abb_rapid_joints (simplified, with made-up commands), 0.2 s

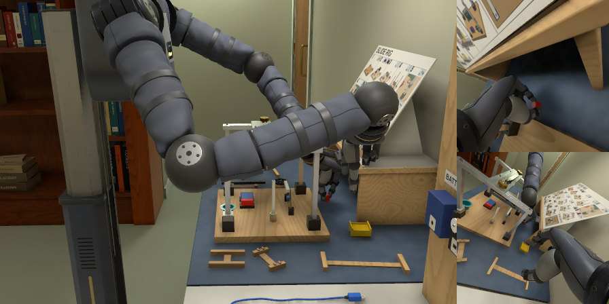R joints 27 40 -11 89 85 -91 -64, 509 -271 1033, 3 14 -99, 17 97 14, 56, tips 15 11 125, 24 82 126, 7 82 125, -10 40 66, -21 39 59. L joints 64 5 -109 69 37 -85 121, 540 47 855, -4 8 -100, -77 -64 -2, 3, tips 15 -34 124, 16 -60 126, 7 -44 66, -10 -41 59, -21 -40 54. Torso joints 848. Base. Camera 251 -1112 1362, 1 95 -30, 100 -2 -2
T_ROB_R: MoveAbsJ [26.5,39.6,-11.1,89.0,85.1,-90.6,-64.3], v10, fine, tool0;
T_ROB_R: g_MoveTo 56.3;
T_ROB_R: Set_thumb [14.6,11.2,124.6];
T_ROB_R: Set_index [24.0,82.4,125.6];
T_ROB_R: Set_middle [6.6,82.4,125.3];
T_ROB_R: Set_ring [-9.8,40.2,66.1];
T_ROB_R: Set_little [-21.1,38.9,59.4];
T_ROB_L: MoveAbsJ [63.7,4.6,-108.7,69.3,37.4,-85.4,121.2], v10, fine, tool0;
T_ROB_L: g_MoveTo 3.4;
T_ROB_L: Set_thumb [15.0,-33.7,124.3];
T_ROB_L: Set_index [15.6,-60.1,125.6];
T_ROB_L: Set_middle [6.5,-44.0,66.3];
T_ROB_L: Set_ring [-9.8,-40.8,59.3];
T_ROB_L: Set_little [-21.2,-40.3,54.2];
Set_torso [847.9];
Set_base [0.0,0.0,0.0];

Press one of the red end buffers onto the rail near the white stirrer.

T_ROB_R: g_MoveTo 56.6;
T_ROB_R: Set_thumb [14.7,11.7,124.5];
T_ROB_R: Set_index [24.0,82.2,125.6];
T_ROB_R: Set_middle [6.6,82.1,125.3];
T_ROB_R: Set_ring [-9.8,40.2,66.3];
T_ROB_R: Set_little [-20.9,39.2,58.8];
T_ROB_L: MoveAbsJ [63.7,4.6,-108.2,69.9,37.7,-86.5,121.8], v30, fine, tool0;
T_ROB_L: g_MoveTo 0.4;
T_ROB_L: Set_thumb [15.8,-40.4,122.4];
T_ROB_L: Set_index [16.4,-54.3,123.9];
T_ROB_L: Set_middle [6.4,-43.9,66.1];
T_ROB_L: Set_ring [-9.9,-40.9,58.9];
T_ROB_L: Set_little [-20.8,-40.0,54.6];
Set_base [0.0,-0.1,0.0];
